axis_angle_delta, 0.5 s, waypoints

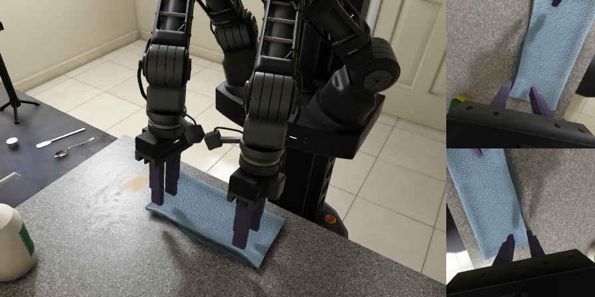R 600 -26 961, 16 0 -99, 99 0 16, 30. L 590 159 960, 17 0 -99, -98 -7 -17, 44. Camera 976 359 1496, -65 -43 -62, -55 83 1

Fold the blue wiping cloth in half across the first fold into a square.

right position: -2.1 -6.8 3.4; rotation: -0.06 -1.00 -0.04 0.7
left position: -1.1 -7.8 2.3; rotation: -0.08 -0.08 0.99 30.6
